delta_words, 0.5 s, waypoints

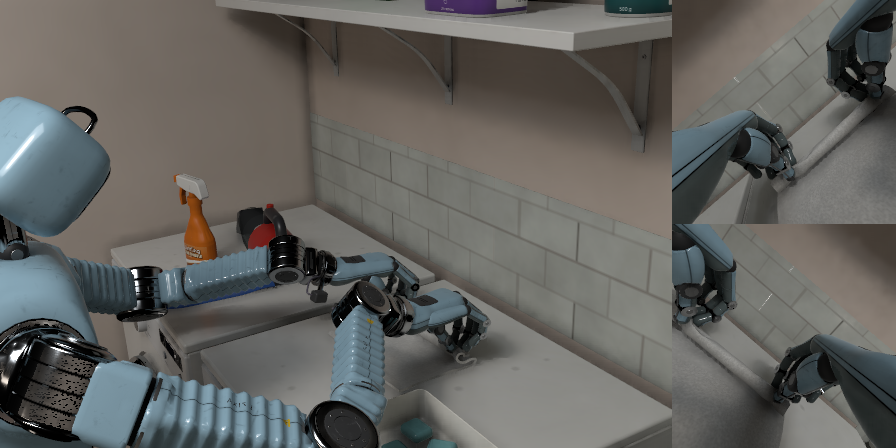R 167 656 1190, 24 96 16, 78 -29 55, 0, tips 16 79 127, 25 94 128, 7 95 128, -11 91 122, -27 93 106. L 81 657 1338, 27 96 11, -89 29 -34, 1, tips 16 -77 126, 25 -94 127, 7 -94 127, -11 -90 122, -27 -93 106. Camera 695, -2 34 94, 100 6 0

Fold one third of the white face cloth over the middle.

R right 0 open 27t500484501i501520500m500519500r500523501l499525501 L right 0 open 26t500514502i501479501m500484501r500476501l498479501
